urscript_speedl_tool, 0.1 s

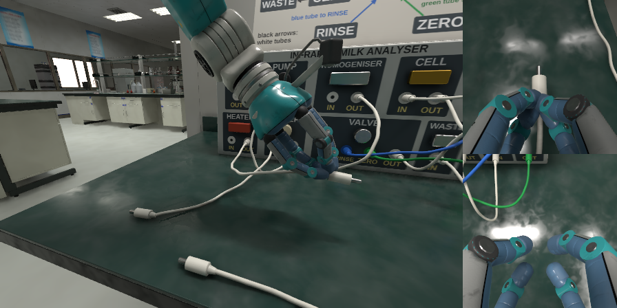R 469 -33 137, 18 82 54, 49 40 -77, 22, tips 0 -18 123, 18 0 123, 0 18 123, -18 0 123. L 124 98 234, 63 71 -31, 13 -50 -86, 0, tips 0 2 121, 6 0 124, 0 -10 123, -9 0 123. Base. Head 19 19. Camera 195, 0 33 95, 100 0 0

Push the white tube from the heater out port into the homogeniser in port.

speedl(in_tool([0.000, 0.000, 0.000, 0.00, 0.00, 0.00]), a=5) # right
rq_move(209) # right
set_thumb([0.000, 0.000, 0.000]) # right
set_index([0.000, 0.000, 0.000]) # right
set_middle([0.000, 0.000, 0.000]) # right
set_ring([0.000, 0.000, 0.000]) # right
speedl(in_tool([0.042, -0.006, -0.026, 0.14, 0.14, -0.20]), a=5) # left
rq_move(255) # left
set_thumb([0.000, 0.000, 0.000]) # left
set_index([0.000, 0.000, 0.000]) # left
set_middle([0.000, 0.000, 0.000]) # left
set_ring([0.000, 0.000, 0.000]) # left
set_base([0.000, 0.000, 0.00])
set_head([0.00, 0.00])
